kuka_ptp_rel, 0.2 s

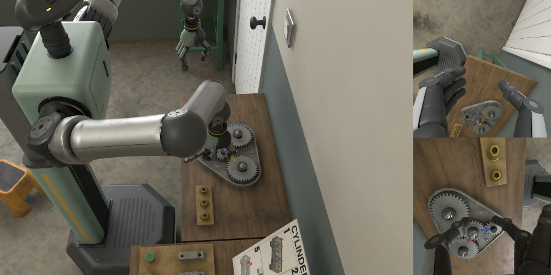R joints 113 19 -121 110 -62 13 2, 474 -78 103, 0 0 -100, -100 6 0, 40, tips 0 -32 145, 23 103 129, 0 26 147, -23 103 129. L joints 136 66 -127 129 -84 17 -14, 400 339 192, 0 0 -100, 95 31 0, 60, tips 0 40 145, 23 -38 147, 0 -38 147, -23 -38 147. Torso joints 701. Base. Camera 432 -778 1093, 1 62 -78, 100 -2 -1

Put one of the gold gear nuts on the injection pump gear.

R: PTP_REL {A1 0.76, A2 2.86, A3 -1.53, A4 3.70, A5 1.01, A6 -1.62, A7 -7.66}
R: GRIP(39.8)
R: SET_thumb({thumb_x 0.0, thumb_y 2.3, thumb_z 0.9})
R: SET_middle({middle_x 0.0, middle_y 6.4, middle_z 2.0})
R: SET_ring({ring_x 0.0, ring_y 0.9, ring_z -1.9})
L: GRIP(58.8)
